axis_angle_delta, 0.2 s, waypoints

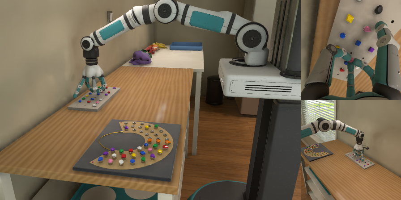R 778 -69 41, -1 0 -100, -89 46 0, 9, tips 0 -12 132, 91 -30 144, 7 10 132, -8 10 132, -97 -32 142. Base. Camera 257 1076 444, 18 -92 -34, -98 -19 -1

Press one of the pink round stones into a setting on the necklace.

position: -0.3 0.2 0.3; gripper: 0.0; thumb: 0.0 0.9 -0.8; index: -0.1 0.0 0.0; middle: -0.5 -0.8 -0.7; ring: 0.6 -0.7 -0.7; little: 0.1 0.0 0.0
base: 0.0 0.0 0.0
